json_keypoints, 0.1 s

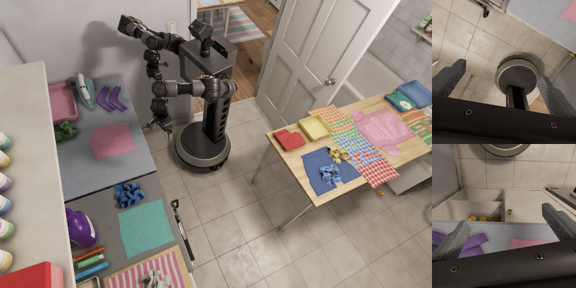R 376 -100 1094, 0 0 -100, 0 100 0, 110. L 569 297 1147, 0 0 -100, 0 -100 0, 110. Base. Camera 945 1027 2238, -42 -38 -83, -76 64 9
{"right": {"points": [376.4, -100.5, 1214.0, 376.1, -165.3, 1093.9, 376.0, -35.3, 1094.1]}, "left": {"points": [569.4, 296.6, 1267.3, 569.1, 231.8, 1147.2, 569.1, 361.8, 1147.4]}, "base": [0.0, 0.0, 0.000]}

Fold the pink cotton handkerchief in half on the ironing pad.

{"right": {"points": [373.8, -99.9, 1215.0, 373.8, -164.9, 1095.0, 373.7, -34.9, 1095.1]}, "left": {"points": [566.3, 297.5, 1268.5, 566.3, 232.5, 1148.5, 566.3, 362.5, 1148.6]}, "base": [47.5, 1.8, 0.086]}
